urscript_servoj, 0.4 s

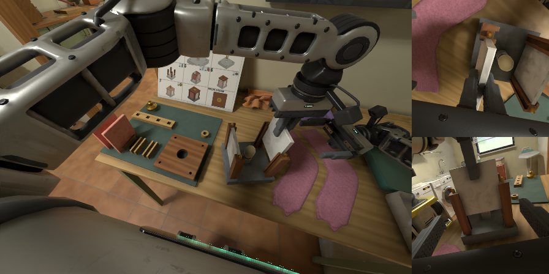R joints 57 50 -75 55 -16 101 -111, 437 -236 142, -28 96 -1, 96 28 0, 110. L joints 101 -8 -96 74 102 -86 -81, 398 -122 184, 0 0 -100, -29 96 1, 10. Torso joints 463. Base. Head 14 52. Camera 113 18 469, 60 15 -79, 24 -97 0
servoj([1.0016, 0.8676, -1.3144, 0.9574, -0.2745, 1.7652, -1.9383]) # right
rq_move(0) # right
servoj([1.7579, -0.1466, -1.6718, 1.2923, 1.7865, -1.5048, -1.4221]) # left
rq_move(233) # left
set_torso([0.463])
set_base([0.000, 0.000, 0.0000])
set_head([0.2453, 0.9065])

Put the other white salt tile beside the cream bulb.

servoj([1.7018, -0.1450, -1.7065, 1.3034, 1.7394, -1.4591, -1.4133]) # left
rq_move(255) # left
